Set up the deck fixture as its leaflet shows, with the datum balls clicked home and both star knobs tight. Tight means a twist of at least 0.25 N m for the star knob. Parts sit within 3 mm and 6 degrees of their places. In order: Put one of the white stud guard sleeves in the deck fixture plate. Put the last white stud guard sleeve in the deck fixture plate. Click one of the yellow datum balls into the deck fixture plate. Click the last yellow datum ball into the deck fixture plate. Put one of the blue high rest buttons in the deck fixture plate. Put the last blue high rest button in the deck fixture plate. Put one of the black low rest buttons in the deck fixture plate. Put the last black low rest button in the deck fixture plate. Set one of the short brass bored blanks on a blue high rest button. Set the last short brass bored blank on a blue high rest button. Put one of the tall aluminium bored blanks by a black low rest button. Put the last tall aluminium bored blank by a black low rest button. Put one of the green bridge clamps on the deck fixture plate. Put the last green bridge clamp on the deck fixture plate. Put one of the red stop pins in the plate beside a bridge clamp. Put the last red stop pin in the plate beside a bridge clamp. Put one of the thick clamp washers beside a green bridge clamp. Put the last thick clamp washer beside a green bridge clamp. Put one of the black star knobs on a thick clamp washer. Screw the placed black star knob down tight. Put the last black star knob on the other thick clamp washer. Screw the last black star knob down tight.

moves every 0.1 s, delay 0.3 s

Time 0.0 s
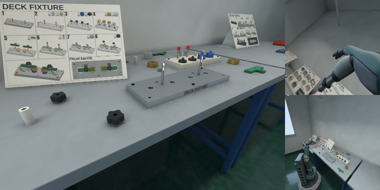C529 R472464276419554525452416527096t515488623i521606624m504606625e557544248 E502529

hold
R500499500
R500497500e500497500
R500493500e501493500
R500490500e501489500
R500487500e501487500
R500484500e501484500
R500480500e500481500
R500478500e498479501
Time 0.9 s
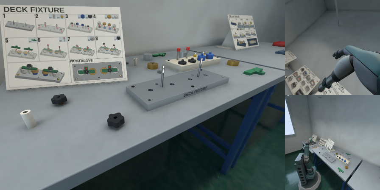C529 R472464276419554525452416527096t515488623i521606624m504606625e556544248 E502529

R500475500e493478503
R500475500e492478503
R500477500e496479501
R501479500e501479500
R500479500e500479500
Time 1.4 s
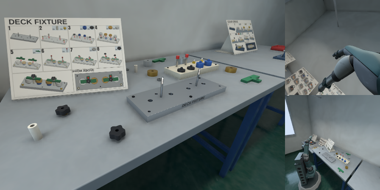C529 R472463276419554525452416527096t515488623i521606624m504606625e555543249 E502529

R500478500e499479500
R500479500e500479500
R500480500e502480499
R500480500e501480500
R500480500e501480500
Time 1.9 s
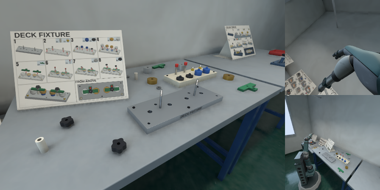C529 R472462276419554525452416527096t515488623i521606624m504606625e553543249 E502529

R500480500e502480499
R500479500e500479500
R500479500e500479500
R500478500e498479501
R501479500e499479500
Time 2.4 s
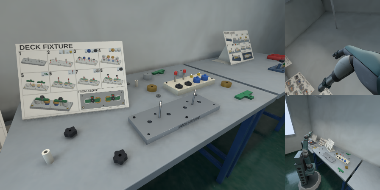C529 R472462276419554525452416527096t515488623i521606624m504606625e554543249 E502529

R500480500e500480500
R500480500e501480500
R500480500e501479500
R500480500e502480499
R500480500e502480499
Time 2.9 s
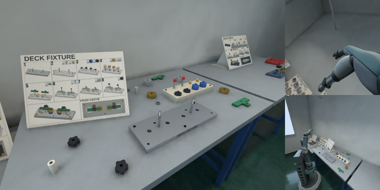C529 R472462276419554525452416527096t515488623i521606624m504606625e553543249 E502529

R500478500e499479500
R500479500e500479500
R500480500e502480499
R500479500e500479500
R500478500e498479501
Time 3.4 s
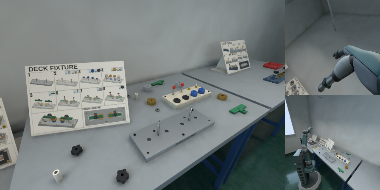C529 R472462276419554525452416527096t515488623i521606624m504606625e553543249 E502529

R500479500e500479500
R500480500e502479499
R500479500e502479499
R500478500e500478500
R500478500e498478501
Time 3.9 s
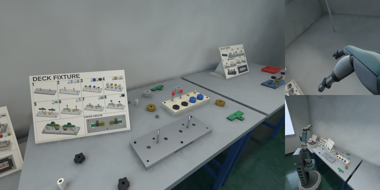C529 R472462276419554525452416527096t515488623i521606624m504606625e553543249 E502529

R500479500e500480500
R500480500e502480499
R501479500e501479500
R501479500e500479500
R500479500e500479500
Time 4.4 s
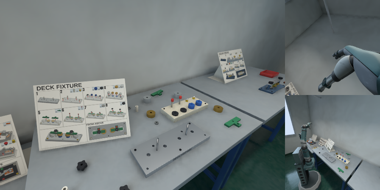C529 R472462276419554525452416527096t515488623i521606624m504606625e553543249 E502529

R500479500e501479500
R500481500e505480498
R500484500e510481496
R501487500e509484497
R500491500e504489499
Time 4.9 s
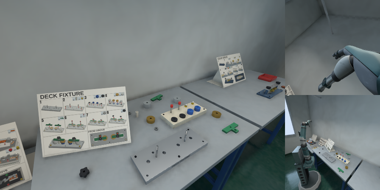C529 R472462276419554525452416527096t515488623i521606624m504606625e554543249 E502529

R500494500e500494500
hold
hold
R500499500
hold
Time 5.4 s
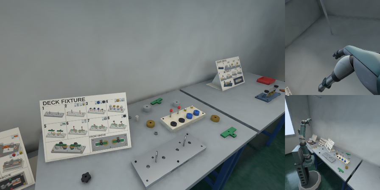C529 R472464276419554525452416527096t515488623i521606624m504606625e557544248 E502529

hold
hold
R500498500
R500495500e500495500
R500492500e502491499
R500489500e502488499
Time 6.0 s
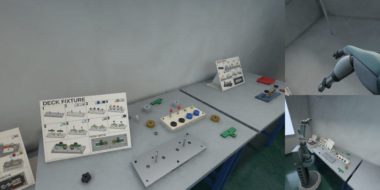C529 R472464276419554525452416527096t515488623i521606624m504606625e557544248 E502529

R500486500e500486500
R500482500e500482500
R500479500e499479500
R500476500e496478502
R500474500e490477504
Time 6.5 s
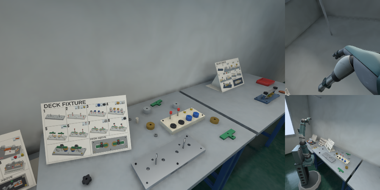C529 R472464276419554525452416527096t515488623i521606624m504606625e556544248 E502529

R500475500e492478503
R500478500e499479500
R501479500e500479500
R501478500e499479500
R499479500e499479500
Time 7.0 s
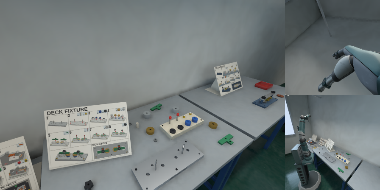C529 R472462276419554525452416527096t515488623i521606624m504606625e554543249 E502529

R499481500e502480499
R500480500e501480500
R501479500e501480500
R500479500e499479500
R500479500e500479500
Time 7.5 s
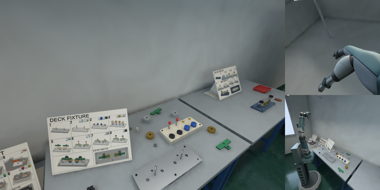C529 R472462276419554525452416527096t515488623i521606624m504606625e554543249 E502529

R500480500e502480499
R500479500e500479500
R501478500e499479500
R500479500e501479500
R500479500e500479500
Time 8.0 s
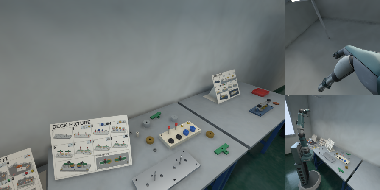C529 R472462276419554525452416527096t515488623i521606624m504606625e554543249 E502529

R500479500e499479500
R500479500e500480500
R500480500e502479499
R500479500e500479500
R501479500e500479500
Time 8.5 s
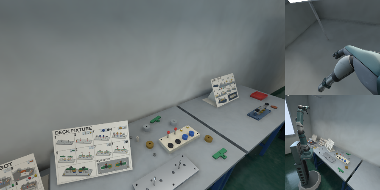C529 R472462276419554525452416527096t515488623i521606624m504606625e553543249 E502529

R500480500e502480499
R500479500e501479500
R500478500e499479500
R500478500e499479500
R500479500e500479500
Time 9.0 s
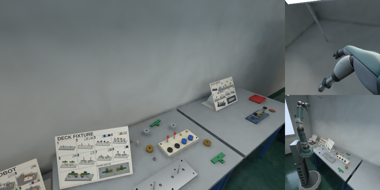C529 R472462276419554525452416527096t515488623i521606624m504606625e554543249 E502529

R500479500e501479500
R500479500e500479500
R500480500e501479500
R500480500e501480500
R501480500e501480499
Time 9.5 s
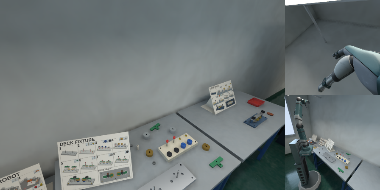C529 R472462276419554525452416527096t515488623i521606624m504606625e553543249 E502529

R501479500e500480500
R500479500e499479500
R499480500e501480500
R500481500e504480499
R501483500e508481497
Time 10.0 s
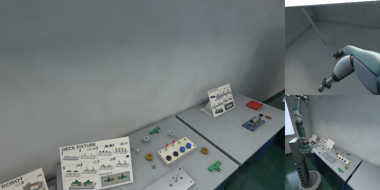C529 R472462276419554525452416527096t515488623i521606624m504606625e554543249 E502529

R501486500e510483496
R501490500e506488498
R500494500e501493500
Re499497500
hold
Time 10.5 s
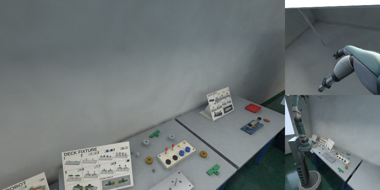C529 R472463276419554525452416527096t515488623i521606624m504606625e556544248 E502529

hold
E500501
R500499500 E500514
E500542
E500574
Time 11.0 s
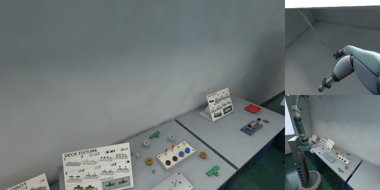C529 R472464276419554525452416527096t515488623i521606624m504606625e557544248 E502529

E500596
E500597
E500576
hold
hold
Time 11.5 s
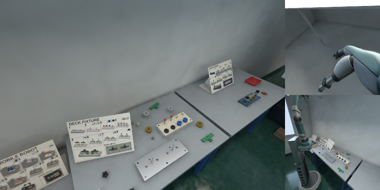C543 R472458277419554525452416527096t515488623i521606624m504606625e557538249 E502543

hold
hold
hold
hold
hold
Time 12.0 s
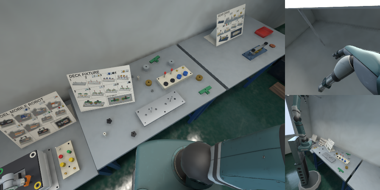C558 R472452280419554524452416527096t515488623i521606624m504606625e557532252 E502558

hold
Ri501500500
Ri502500500m501500500
Rm502500500
Rm502500500
hold
Ri501500500
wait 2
R492505504500500499500t500510501i500486501m500489500
R482511509499501497500t500511501i500485501m500488500
R473521516498502495500t500514501i500487500m500488500
R468531521497503493500t500512500i500489500m500488500
R470537524497504492500t500512500i500488500m500488500
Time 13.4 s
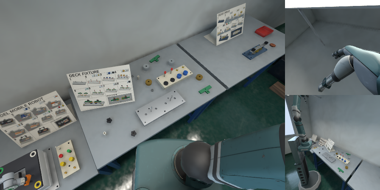C559 R471453280420554524452417527096t515490624i524602625m506604625e557532252 E502558

R474540525497504491500t500512500i500488500m500488500
R477542526497505491500t500511500i500488500m500488500
R479543527497505491500t500511500i500490500m500488500
R482544528497505491500t500510500i500495500m500489500
R485544527497505491500t500508500i500496500m500495500
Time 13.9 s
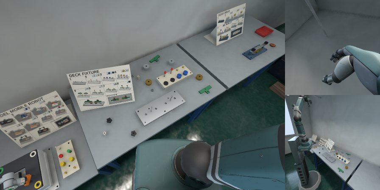C559 R456470291429565525443425534057t515510624i524580625m506584625e555532252 E502558

R488544526496505491500t500503500m500497500
R491543525496505492500
R493541522497504492500t500504499i500497499m500496499
R495540519497503492500t500501500i500500499m500499500
R495542516497502493500i500501500
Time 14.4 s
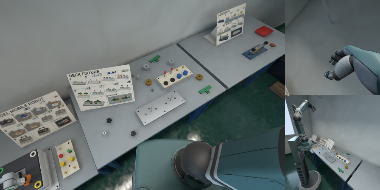C559 R447494305443578526435437544032t515523625i524570626m506571625e555532251 E502558

R494546513497501492500
R495548511497501492500
R496547509496501492500
R497546507496501493500
R497544506497500493500
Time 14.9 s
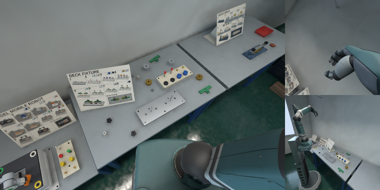C559 R444518315455586524430450550030t515524624i524570625m506569625e554532250 E502558

R495538506497500494500
R492532506497500495500
R490528507498499495500
R490527506498499495500
R496532502498499495500
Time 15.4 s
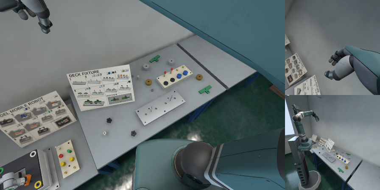C559 R442542318467593518425462554031t515524624i524570625m506569625e553532250 E502558

R503539497497499495500
R507543493497499494500
R506546493496499493500
R502550494496499493500
R499553495496498492500
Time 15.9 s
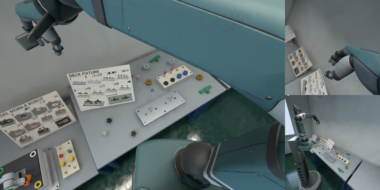C559 R440560320476596514421472555031t515524624i524570625m506569625e551531252 E502558

R499555494496498492500
R500554493496498493500
R500554492497498493500
R498553493497497494500
R494553494498498496500
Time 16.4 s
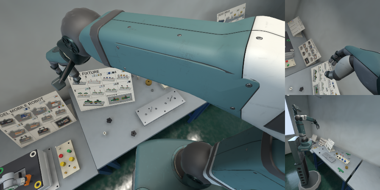C559 R441588316489599506417487554031t515524624i524570625m506569625e548531254 E502558

R491554496499498498500
R491554497500498500500
R491554497500498501500
R492554497500498501500
R493555497
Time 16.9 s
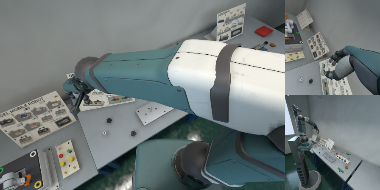C559 R439617313497600501414497550031t515524624i524570625m506569625e538531260 E502558

R494555498500499500500
R495555499
R496555500
R497555501
R498555501
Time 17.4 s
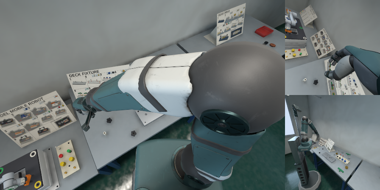C559 R435647312498600501412497548031t515524624i524570625m506569625e520534270 E502558

R498555501
R499556501
R499555500
R499555500
R499555500
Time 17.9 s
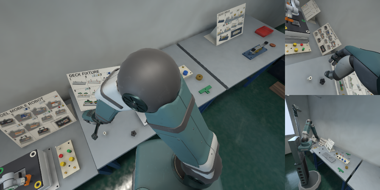C559 R433677312498600501412497548031t515524624i524570625m506569625e497547282 E502558

R500554501
R500551501
R500541500
R501528500
R501514500
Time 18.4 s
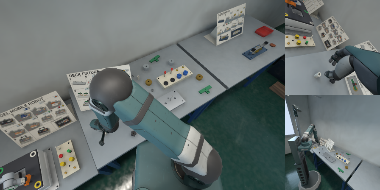C559 R433707312498600501412497548031t515524625i524570625m506569625e478569292 E502558

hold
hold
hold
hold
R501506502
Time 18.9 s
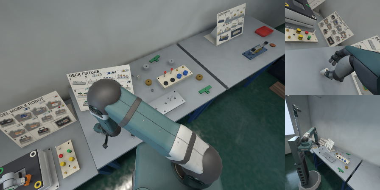C559 R433720313497600501412497548031t515524625i524570625m506569625e473581295 E502558

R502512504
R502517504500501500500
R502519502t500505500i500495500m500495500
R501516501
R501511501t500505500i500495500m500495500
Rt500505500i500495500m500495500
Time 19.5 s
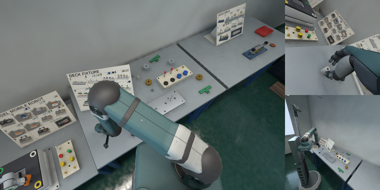C559 R433724314497600502413497548031t515524625i524570625m506569625e471585297 E502558

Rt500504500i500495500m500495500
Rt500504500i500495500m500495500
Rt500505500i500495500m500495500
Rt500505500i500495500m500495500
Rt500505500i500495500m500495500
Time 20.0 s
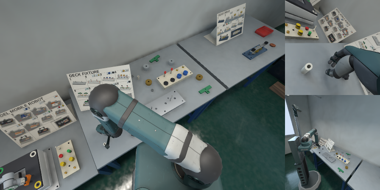C559 R433729314497600502413497549016t515531625i524562625m506561626e470590298 E502558

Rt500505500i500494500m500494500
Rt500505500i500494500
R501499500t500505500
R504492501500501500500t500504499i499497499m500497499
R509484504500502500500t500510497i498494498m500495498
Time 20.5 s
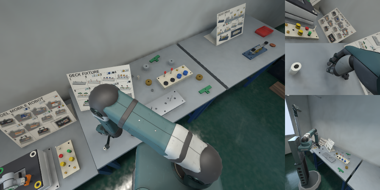C559 R434729314497600502413497549002t516538625i524555626m506554626e470590298 E502558

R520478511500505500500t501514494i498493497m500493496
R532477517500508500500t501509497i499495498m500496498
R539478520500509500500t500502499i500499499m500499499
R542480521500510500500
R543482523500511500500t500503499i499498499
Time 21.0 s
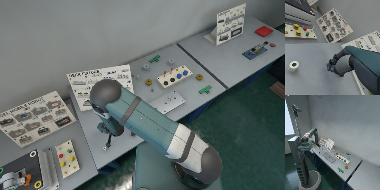C559 R438723316497600502415497552000t515543624i524550626m506550625e474584300 E502558

R544483523500512500500
R544484524500512500500
R545484524500513499500
R545485524500513499500t500503499
R545486524500513499500
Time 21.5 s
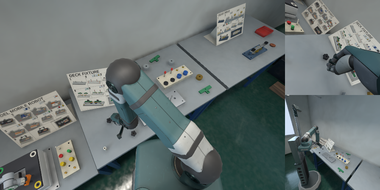C559 R460713327497600502426496568000t515542624i524551625m507550625e486573308 E502558

R545486524500514500500
R546487525500514500500
R547488525500514499500
R547490525500515499500
R546492524501515500500
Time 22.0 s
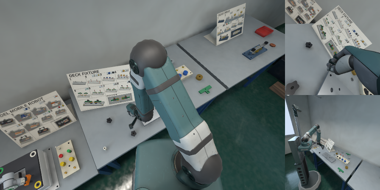C559 R483704338498600502445497584000t515542624i524551625m507550625e503565315 E502558

R544495522501513500500
R534501517500510499500
R523505512500507499500
R512504506
R505502503
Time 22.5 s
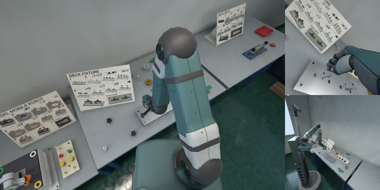C559 R506700350498600503469496595000t515542624i524551625m507550625e521560319 E502558

hold
R501500500
hold
hold
hold
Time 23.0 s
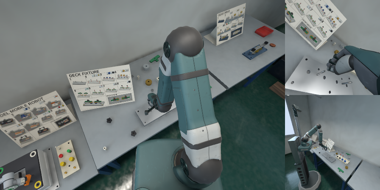C559 R513701353499600503475496597000t515542624i524551625m507550625e525561322 E502558

R494496494500498500500t500501499i500499500m499501500
R485492487500495500500t500493500i501507501m500508501
R474494478500491500500t500485500i501512501m500514501
R465499471500487500500t500483501i500517500m500517500
R461503467500485500500
R459504465500484500500
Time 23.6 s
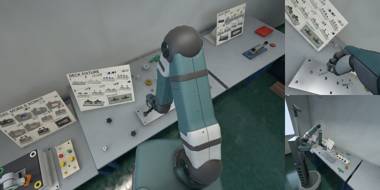C559 R508699350499600504470496595000t515539624i524554626m506554625e523560320 E502558

R458506464499484500500t500498500
R458507465499484501500
R461507469500486501500
R464507475500487501500
R460506485500488500500
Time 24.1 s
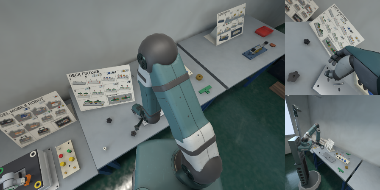C559 R488701333499600503445497583029t515525625i524569626m506569625e507561314 E502558

R456506493499490500500
R457505495499491501500
R461505493500492501500
R469505482500491501500
R476507470500490500500
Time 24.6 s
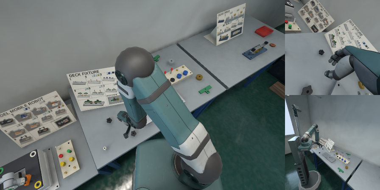C559 R467705324498600502428497569030t515525625i524569626m506569625e493564306 E502558

R478510460500488500500
R478511455500487500500
R481512456500487501500
R482513459500488501500
R478514465499489500500
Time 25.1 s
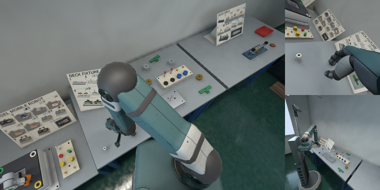C559 R452709311498600502416497554030t515525625i524569626m506569625e482568298 E502558

R474515470499490500500
R477515478500493500500
R484514485500495501500
R492509492
hold
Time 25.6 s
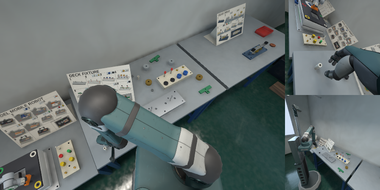C559 R440716293497600502406497535030t515525625i524569626m506569625e471575286 E502558

hold
hold
hold
R500506499
R500513498
R500518498
